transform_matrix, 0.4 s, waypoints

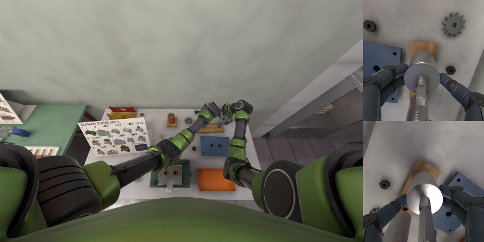R 574 -312 158, 0 0 -100, -81 -59 0, 48, tips 0 -32 144, 12 33 146, -12 33 147. L 571 -171 159, 0 0 -100, 100 4 0, 49, tips 0 32 145, 12 -33 146, -12 -34 146. Base. Head 0 60. Camera 103 -3 954, 50 0 -87, 0 -100 0
right matrix: 0.593 -0.805 0.000 0.574 -0.805 -0.593 0.001 -0.312 -0.001 -0.001 -1.000 0.158; gripper: 0.048; thumb: 0.000 -0.032 0.144; index: 0.012 0.033 0.146; middle: -0.012 0.033 0.147
left matrix: -0.037 0.999 -0.003 0.571 0.999 0.037 0.000 -0.171 0.000 -0.003 -1.000 0.159; gripper: 0.049; thumb: 0.000 0.032 0.145; index: 0.012 -0.033 0.146; middle: -0.012 -0.034 0.146
base: 0.000 0.000 0.000
head: -0.001 1.046

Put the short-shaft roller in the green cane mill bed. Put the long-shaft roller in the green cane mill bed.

right matrix: 0.593 -0.805 -0.001 0.574 -0.805 -0.593 0.001 -0.312 -0.001 0.000 -1.000 0.163; gripper: 0.033; thumb: 0.000 0.002 0.130; index: 0.012 0.004 0.138; middle: -0.012 0.006 0.138
left matrix: -0.037 0.999 -0.004 0.571 0.999 0.037 -0.001 -0.171 0.000 -0.004 -1.000 0.164; gripper: 0.034; thumb: 0.000 -0.002 0.132; index: 0.012 -0.004 0.137; middle: -0.012 -0.004 0.137
head: 0.000 1.046
